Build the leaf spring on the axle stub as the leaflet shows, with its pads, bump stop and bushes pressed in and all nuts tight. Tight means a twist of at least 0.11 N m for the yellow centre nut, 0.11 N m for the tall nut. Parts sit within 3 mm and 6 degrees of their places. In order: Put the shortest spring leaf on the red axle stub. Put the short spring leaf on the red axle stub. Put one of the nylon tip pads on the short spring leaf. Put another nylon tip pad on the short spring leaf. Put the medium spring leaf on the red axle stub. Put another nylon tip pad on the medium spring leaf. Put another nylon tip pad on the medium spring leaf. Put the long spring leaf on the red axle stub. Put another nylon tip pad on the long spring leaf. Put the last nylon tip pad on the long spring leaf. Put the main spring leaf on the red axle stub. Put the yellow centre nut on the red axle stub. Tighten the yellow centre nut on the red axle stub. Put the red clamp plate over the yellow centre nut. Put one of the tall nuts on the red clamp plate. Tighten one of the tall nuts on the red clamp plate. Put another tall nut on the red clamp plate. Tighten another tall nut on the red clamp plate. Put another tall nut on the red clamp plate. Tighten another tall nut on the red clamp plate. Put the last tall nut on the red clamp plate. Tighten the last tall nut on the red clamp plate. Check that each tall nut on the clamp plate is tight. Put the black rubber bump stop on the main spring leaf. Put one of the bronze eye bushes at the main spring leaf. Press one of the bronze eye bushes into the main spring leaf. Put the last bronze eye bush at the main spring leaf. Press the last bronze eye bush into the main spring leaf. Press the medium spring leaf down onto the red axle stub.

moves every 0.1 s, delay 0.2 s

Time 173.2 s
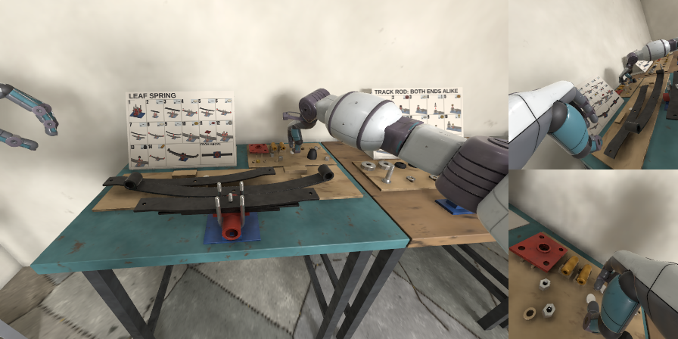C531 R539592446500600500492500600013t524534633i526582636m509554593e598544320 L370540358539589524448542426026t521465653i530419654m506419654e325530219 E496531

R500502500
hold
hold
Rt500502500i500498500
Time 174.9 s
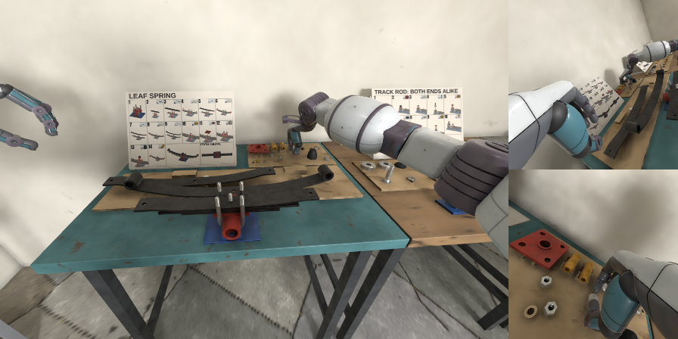C531 R539594446500600500492500600005t524538634i527574636m509554588e598546320 L370540358539589524448542426026t521465653i530419654m506419654e325530219 E496531

hold
R501501501
hold
hold
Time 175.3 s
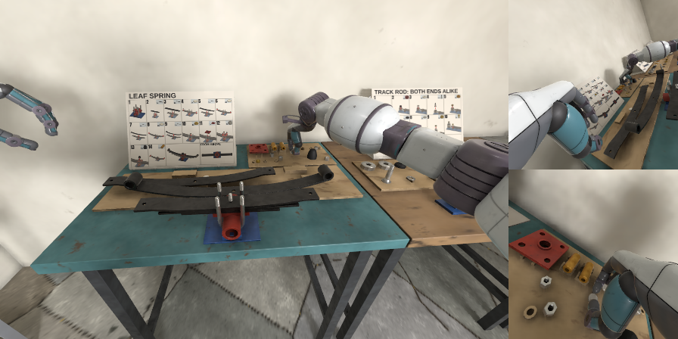C531 R539594447500600500492500600005t524538634i527574636m509554584e598546320 L370540358539589524448542426026t521465653i530419654m506419654e325530219 E496531

R500501501
hold
hold
hold
R500499501
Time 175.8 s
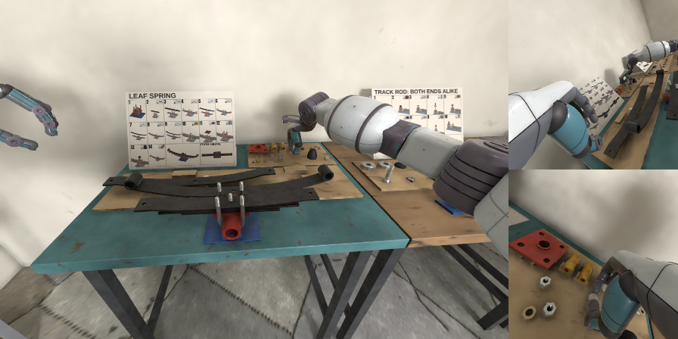C531 R539594447500600500492500600005t524538634i527574636m509554584e598546320 L370540358539589524448542426026t521465653i530419654m506419654e325530219 E496531

R500498501
R500496500
R500495500
R500494500
R500495500e500494500
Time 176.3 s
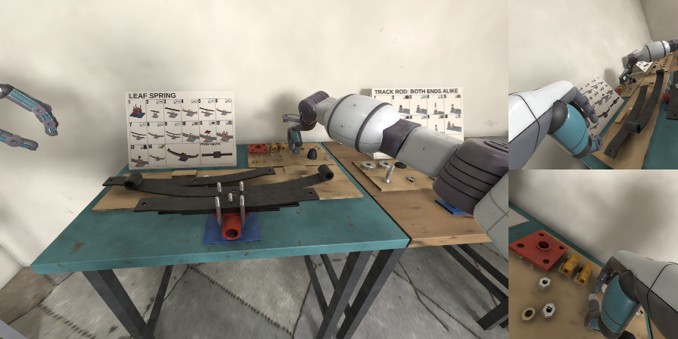C531 R539593447500600500492500600005t524538634i527574636m509554584e598545320 L370540358539589524448542426026t521465653i530419654m506419654e325530219 E496531

R500497500
hold
hold
hold
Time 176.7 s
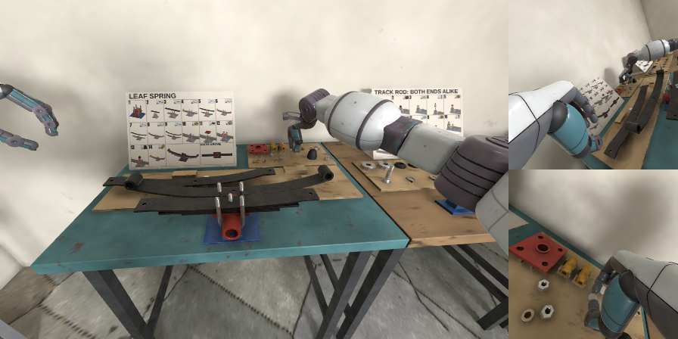C531 R540592447500600500492500600005t524538634i527574636m509554584e598544320 L370540358539589524448542426026t521465653i530419654m506419654e325530219 E496531

R500495498
R500489496
R500482495
R501478494
R501472492
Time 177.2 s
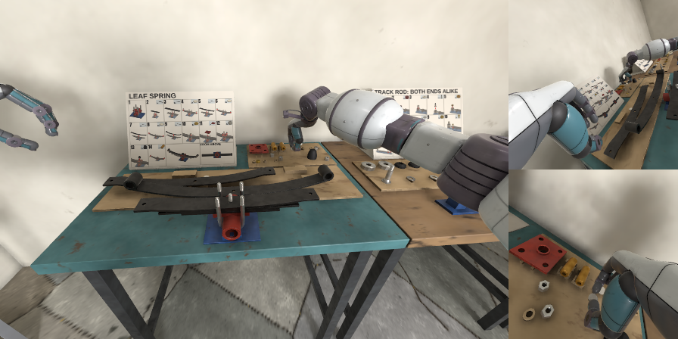C531 R540589446500600500492500600005t524538634i527574636m509554584e598543320 L370540358539589524448542426026t521465653i530419654m506419654e325530219 E496531

R502468490
R502466485e511483495
R502469479
R500478470
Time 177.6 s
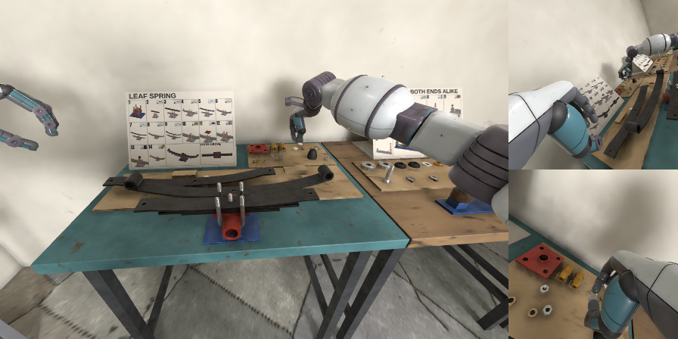C531 R540577442500600501492500600005t524538634i527574636m509554584e601539319 L370540358539589524448542426026t521465653i530419654m506419654e325530219 E496531

R499487463
R498493458e528496483
R497495457
R499495455
